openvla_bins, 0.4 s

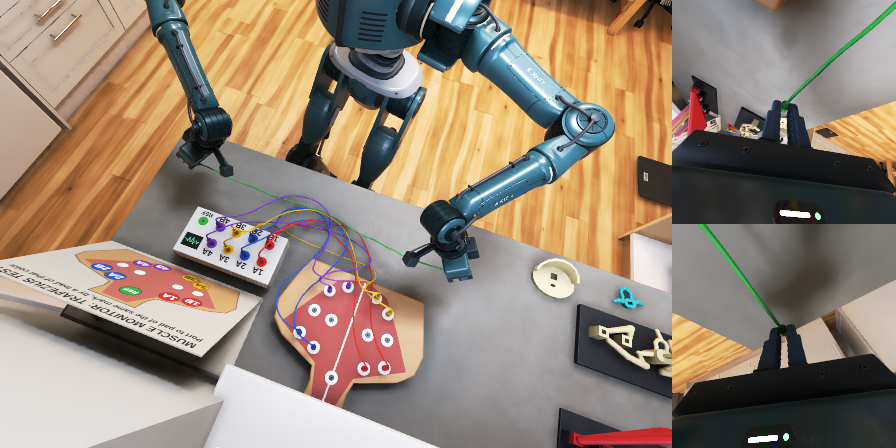R -366 -166 880, -53 20 82, -53 68 -51, 10. L 281 107 755, 44 53 72, 3 -81 58, 10. Base. Camera 1632, 6 -39 -92

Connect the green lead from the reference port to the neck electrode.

131 135 109 93 163 135 0 90 146 98 113 72 116 1 128 128 128
